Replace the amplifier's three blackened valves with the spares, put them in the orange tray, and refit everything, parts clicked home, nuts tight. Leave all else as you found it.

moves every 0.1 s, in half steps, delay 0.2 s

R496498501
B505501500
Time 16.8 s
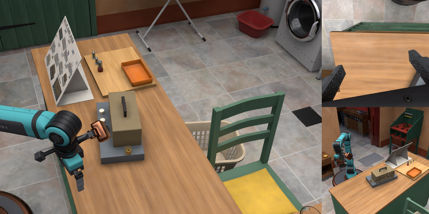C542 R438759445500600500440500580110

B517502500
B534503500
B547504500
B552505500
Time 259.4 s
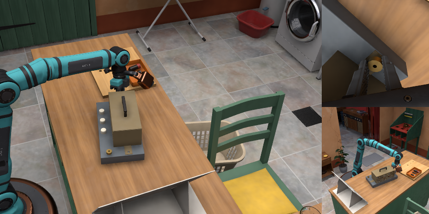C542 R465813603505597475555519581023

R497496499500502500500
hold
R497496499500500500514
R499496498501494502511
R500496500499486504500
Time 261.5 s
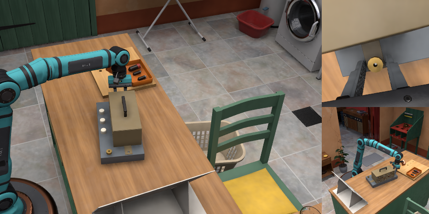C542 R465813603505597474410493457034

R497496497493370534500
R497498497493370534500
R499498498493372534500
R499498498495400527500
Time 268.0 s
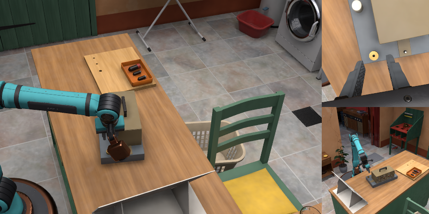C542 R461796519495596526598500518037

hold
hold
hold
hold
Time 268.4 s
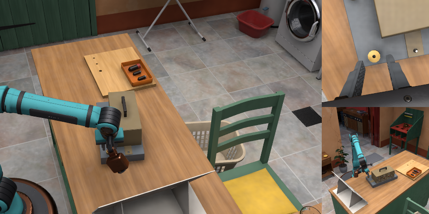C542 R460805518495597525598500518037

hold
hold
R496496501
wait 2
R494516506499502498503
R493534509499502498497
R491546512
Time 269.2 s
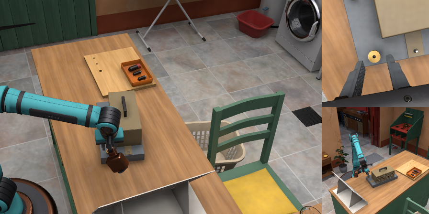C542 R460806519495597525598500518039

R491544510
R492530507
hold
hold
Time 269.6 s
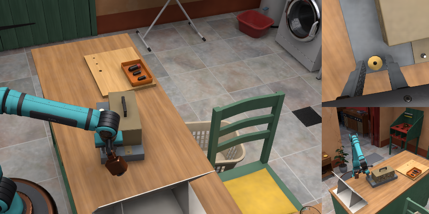C542 R459813520496597525599500517034

R498500501
hold
R498498501
hold
R498496501
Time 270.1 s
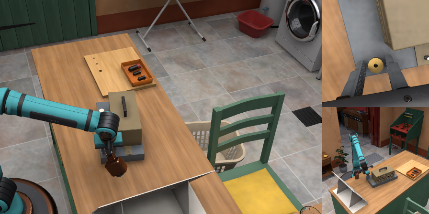C542 R459814520496597525599500517034

R498498501500500500484
hold
hold
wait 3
R500488500
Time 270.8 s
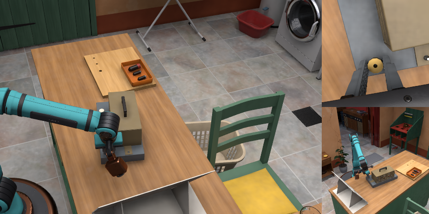C542 R459814521496597525599500517022

R506476500500500500496
R522470501
R541476503
R563484504
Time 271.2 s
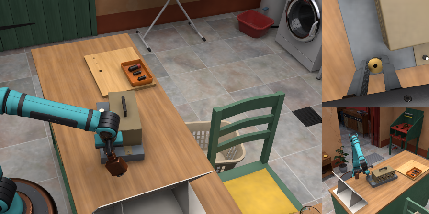C542 R460811520496597525599500517022

R576490505
R578492505
R570496505
R553498505
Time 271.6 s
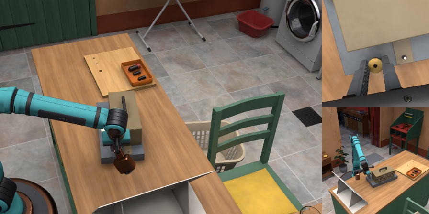C542 R472809521495597525598500517022

R528498503
hold
R500496500
hold
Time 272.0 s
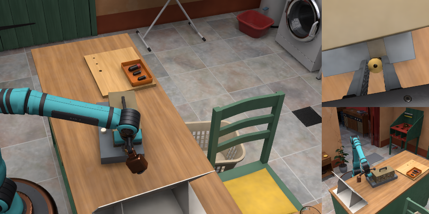C542 R479810522495597525598500517022

hold
R499500503
R499502504
hold
hold
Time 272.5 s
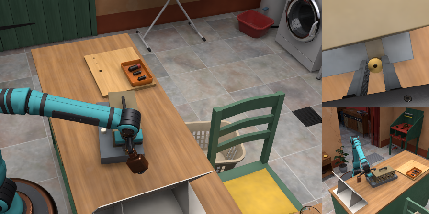C542 R479810522496597525599500517022

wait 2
R496500501
R496508501
R497516503
R496514501
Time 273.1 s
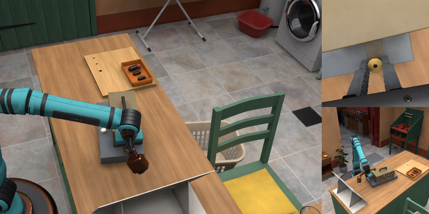C542 R479811522496597525599500517022

hold
hold
R494502502499512504500
R494502502499530509500
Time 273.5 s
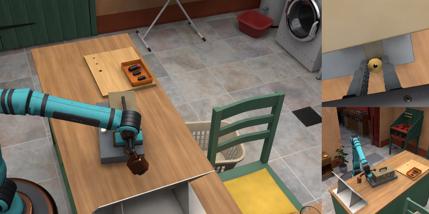C542 R479812522496597525599500517022

R496502501497562516500
R496502501496590525500
R496502501496608531500
R496500501497616533505
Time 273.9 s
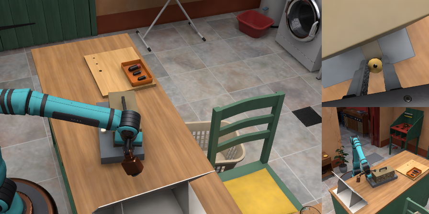C542 R480813522497597525598508479023

R496500501497616535500
R496498501497618535500
R496498501497618535500
R496498501496612531500
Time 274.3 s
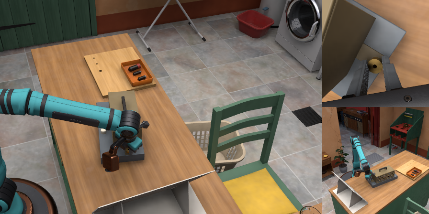C542 R480813522497597525566521428023

R496498501497578522500
R496498501500540513500
hold
hold
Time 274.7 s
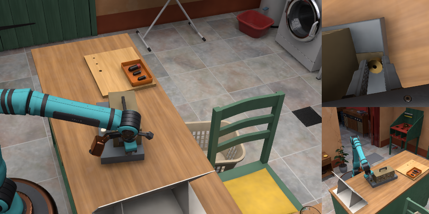C542 R480813522496597524519524405023

hold
R496498501502492499514
R494496500502478495510
R494496500505444485500
R496496499507408477500
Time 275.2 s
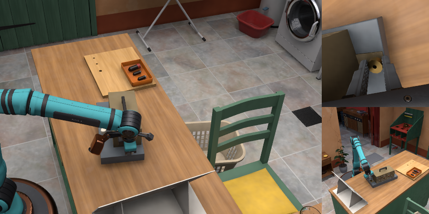C542 R480813522496597525522525406033

R498498501506382468500
R498498501505370466500
R498498501505368465500
R498498501505368465500
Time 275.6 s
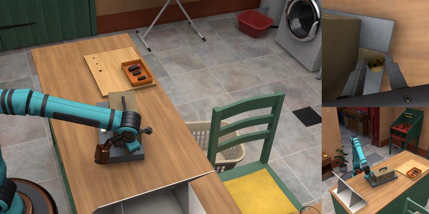C542 R479813522495597526568522430033

R498498501506370464500
R498496501506370464500
R497496499506370464500
R496496499506368464500
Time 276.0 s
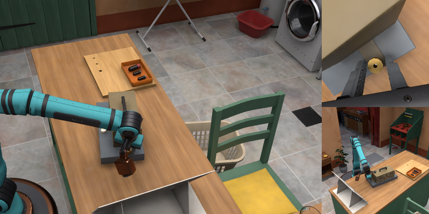C542 R479813522495597525600505500033

R496496499506368464500
R496496501506368464500
R498496501506370464500
R498496501506370464500
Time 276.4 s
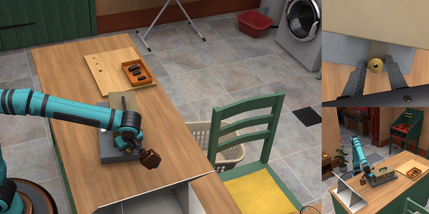C542 R479813522495597525563483576033

R498498501507370466500
R498498501507370466500
R498498501507368466500
R498498501507368466500
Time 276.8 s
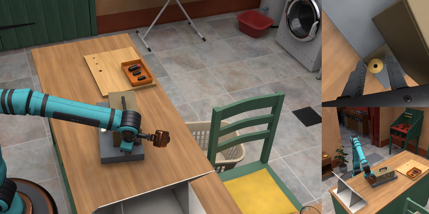C542 R479813522496597525498475597033

R498498501506378468500
R498498501505410477500
R496498499504450486485
R496498499501492497500
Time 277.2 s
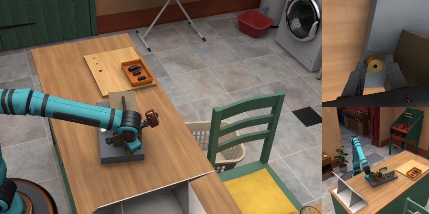C542 R480813522496597525428479567033

R496496501500526506500
R496496501498568518500
R496496501497602527500
R496496501495624534494
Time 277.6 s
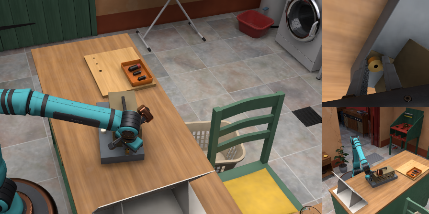C542 R480813522496597525425481563023

R496496499495632535500
R496496499494634536500
R496496499494634536500
R496496499494634536500
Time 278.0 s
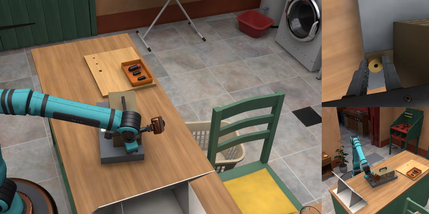C542 R480813522496597526487474596024

R496496501494634536500
R496496501494632536500
R496496501494632536500
R496498501494632536500
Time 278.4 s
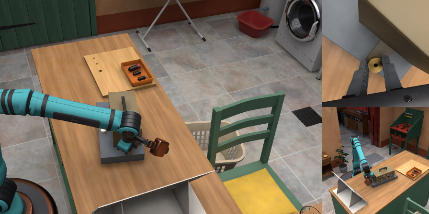C542 R480813522496597526563482576023

R496498501493632534500
R496498501493632534500
R496498501494632536500
R496496501494632538500
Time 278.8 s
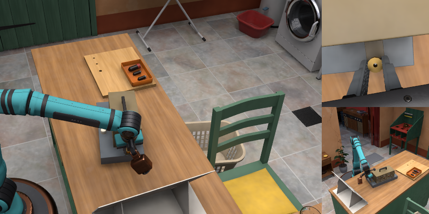C542 R480813522497597526600501509022

R496496501497630539500
R496498501496630537500
R496498501496630537500
R494498502497618533500
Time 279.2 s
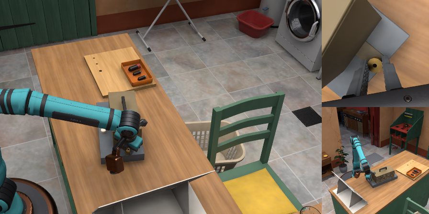C542 R480813522497597525568520429023

R494498502500580523500
hold
hold
hold
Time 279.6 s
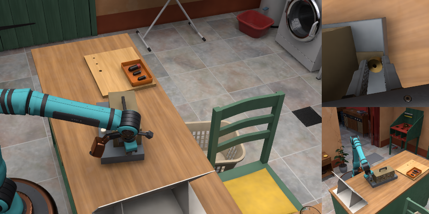C542 R480813522497597524520525405023

hold
R496498501502492499514
R496498501502478495510
R496498501504442486500
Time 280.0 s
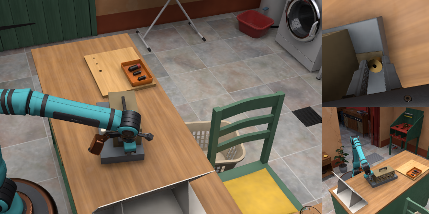C542 R479813522496597525520525405037

R498498501505406477500
R498498501506382468500
R498498501507372466500
R497496499506370464500
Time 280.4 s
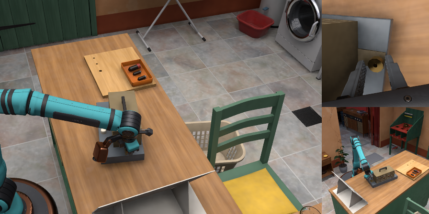C542 R479813522495597526568522430033

R497496499505368465500
R498496501505368465500
R498498501505368465500
R498498501506370464500
